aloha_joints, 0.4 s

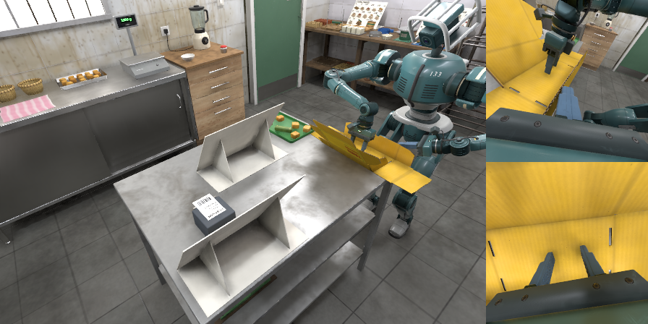R joints 88 22 -96 96 -102 81 -105, 475 -45 836, 16 0 -99, 2 -100 0, 50. L joints 96 70 -124 123 -4 22 -109, 381 112 898, 19 -93 -32, -98 -21 1, 0. Torso joints 317. Base. Camera 1557 526 1634, -46 -65 -60, -79 61 -6
[1.676, 1.229, -2.162, 2.144, -0.067, 0.389, -1.896, 0.00, 1.530, 0.384, -1.680, 1.680, -1.775, 1.412, -1.836, 0.45, 0.317, 0.000, 0.000, 0.000]

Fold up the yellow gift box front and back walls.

[2.010, 0.976, -2.442, 2.117, -0.182, 0.205, -1.558, 0.00, 1.522, 0.378, -1.685, 1.675, -1.775, 1.408, -1.837, 0.46, 0.317, 0.000, 0.000, 0.000]
